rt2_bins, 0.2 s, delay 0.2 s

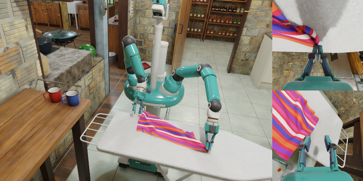R 497 -34 938, 81 7 -58, 46 -69 57, 44. L 691 426 919, 54 1 -84, 0 100 1, 2. Camera 1598 198 1737, -85 -19 -50, -24 97 5

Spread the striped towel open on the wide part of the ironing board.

0 136 120 150 184 143 84 137 128 128 128 128 128 128 255
